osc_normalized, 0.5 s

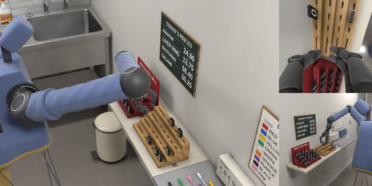R 710 -216 175, 43 -3 -90, -90 7 -43, 22, tips 0 -23 177, 15 21 178, -15 21 178. Base. Camera -111 -1680 1449, 38 72 -58, 89 -46 1

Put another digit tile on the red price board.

[-0.244, -0.685, -0.112, 0.003, 0.017, 0.001, 0.71, 0.000, 0.000, 0.000, 0.000, 0.000, 0.000, 0.000, 0.000, 0.000, 0.000, 0.000, 0.000]
